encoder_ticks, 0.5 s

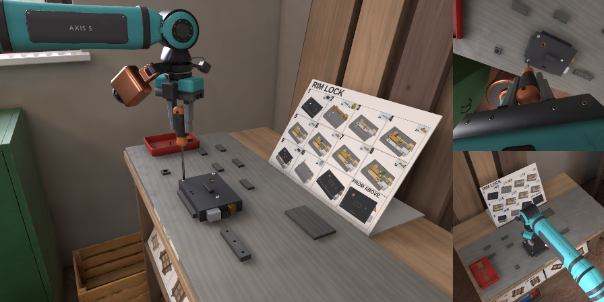R joints -3 1 92 0 87 146, 667 35 206, 0 0 -100, 60 -80 0, 33. Camera 464 -708 478, 37 84 -41, 92 -40 0
2010,2059,3093,2046,3040,3711,33

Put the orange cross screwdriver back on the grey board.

2010,2058,3083,2046,3049,3711,23
